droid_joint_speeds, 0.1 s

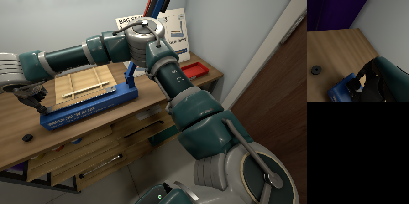R joints 102 16 -98 91 -112 67 -114, 594 105 99, 0 0 -100, 96 28 0, 13, tips 16 28 124, 15 69 125, 6 44 67, -10 40 60, -22 39 54. Torso joints 513. Base. Camera 115 -50 471, 51 -40 -77, -62 -79 0

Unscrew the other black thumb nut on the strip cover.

[0.06, -0.59, -0.08, -0.46, 0.08, 1.20, 1.79, 0.83, 0.000, 0.000, 0.000, 0.000, 0.000, 0.000, 0.000, 0.000, 0.000, 0.000, 0.000, 0.000, 0.000, 0.000, 0.000, 0.000, 0.000, 0.000, 0.00]
